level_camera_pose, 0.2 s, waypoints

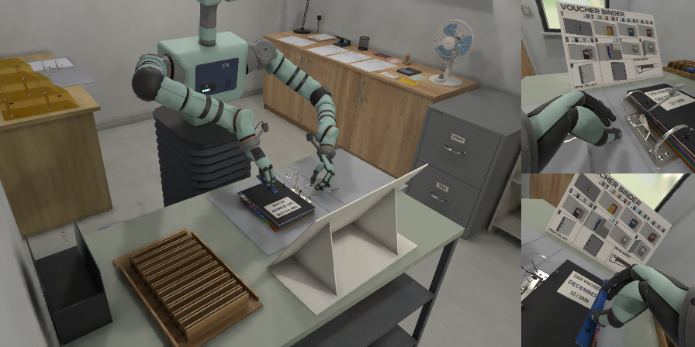R 41 684 1055, 18 98 9, 45 0 -89, 30, tips 12 13 104, 17 60 106, 3 53 104. L 211 765 1159, -57 71 -42, -59 0 81, 13, tips 13 -26 105, 18 -52 105, 4 -53 105. Base. Camera 1601, 2 53 85, 100 -3 0
R510671514518598509545500411030t500500500i500500500m500500500 L553691540443571458441500581013t500500500i500500500m500500500 B500500500

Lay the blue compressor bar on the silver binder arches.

R519672519517598512556500417016t503519496i499482495 L553691540443571458441500581014
